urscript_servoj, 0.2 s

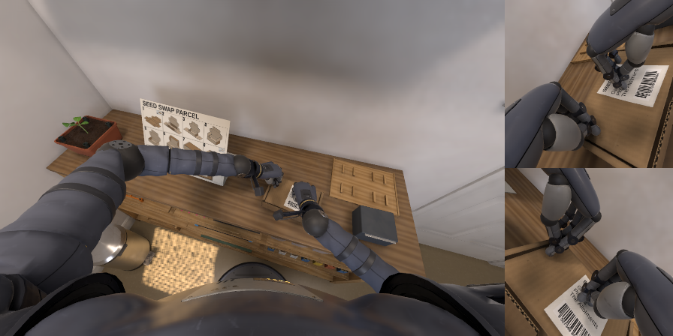R joints -7 33 -39 118 -25 -59 60, 428 -171 897, 29 -4 -96, 96 -3 29, 0, tips 13 57 118, 21 45 123, 3 48 124, -12 51 122, -27 53 110. L joints 67 17 -109 83 58 -18 20, 475 -93 899, -1 -18 -98, -41 90 -16, 0, tips 13 -57 118, 21 -44 122, 4 -51 125, -13 -51 121, -28 -53 109. Torso joints 848. Base. Head 0 56. Camera 118 1 1548, 56 0 -83, 0 -100 0
servoj([-0.1171, 0.5738, -0.6720, 2.0668, -0.4368, -1.0307, 1.0450]) # right
rq_move(255) # right
set_thumb([0.013, 0.057, 0.118]) # right
set_index([0.021, 0.045, 0.123]) # right
set_middle([0.003, 0.048, 0.124]) # right
set_ring([-0.012, 0.051, 0.122]) # right
set_little([-0.027, 0.053, 0.110]) # right
servoj([1.1696, 0.2925, -1.9023, 1.4551, 1.0113, -0.3076, 0.3571]) # left
rq_move(255) # left
set_thumb([0.013, -0.057, 0.118]) # left
set_index([0.021, -0.044, 0.122]) # left
set_middle([0.004, -0.051, 0.125]) # left
set_ring([-0.013, -0.051, 0.121]) # left
set_little([-0.028, -0.053, 0.109]) # left
set_torso([0.848])
set_base([0.000, 0.000, 0.0000])
set_head([0.0008, 0.9760])

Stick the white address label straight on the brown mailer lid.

servoj([-0.0733, 0.5661, -0.6649, 2.0186, -0.3954, -1.0137, 1.0271]) # right
set_thumb([0.020, 0.078, 0.103]) # right
set_index([0.019, 0.029, 0.114]) # right
set_middle([0.005, 0.039, 0.119]) # right
set_ring([-0.012, 0.052, 0.122]) # right
set_little([-0.027, 0.054, 0.110]) # right
servoj([1.1733, 0.2812, -1.9256, 1.4343, 1.0484, -0.2927, 0.3396]) # left
set_thumb([0.020, -0.079, 0.103]) # left
set_index([0.019, -0.030, 0.114]) # left
set_middle([0.005, -0.039, 0.119]) # left
set_base([0.000, 0.000, 0.0002])
